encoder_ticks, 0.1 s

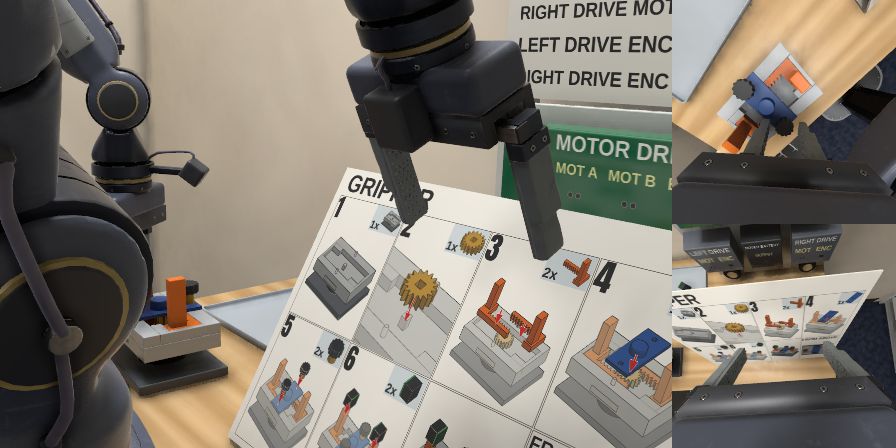R joints -4 -14 3 130 -30 44 22, 352 -240 272, 42 0 -91, -1 -100 0, 110. L joints 1 15 -5 135 -36 34 -28, 303 242 106, 0 0 -100, -80 -60 0, 40. Torso joints 532. Base. Camera -29 -571 379, 61 76 -22, 79 -62 1
2000,1885,2087,3526,1706,2554,2293,110,2055,2216,1994,3585,1639,2431,1732,40,532,0,0,2048

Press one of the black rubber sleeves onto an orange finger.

2000,1885,2087,3526,1706,2554,2293,110,2048,2170,2017,3565,1684,2498,1701,40,532,0,0,2048
